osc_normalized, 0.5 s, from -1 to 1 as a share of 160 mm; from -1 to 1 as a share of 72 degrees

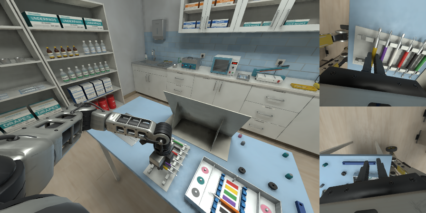R 300 -420 150, 0 0 -100, -100 -9 0, 22. L 353 149 43, 0 0 -100, 99 -14 0, 9. Base. Camera 119 41 533, 74 38 -55, 46 -89 0

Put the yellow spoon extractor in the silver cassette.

[0.000, 0.000, 0.000, 0.000, 0.000, 0.000, 0.59, 0.087, -0.436, 0.200, -0.001, -0.001, -0.009, 0.90, 0.000, 0.000, 0.000]
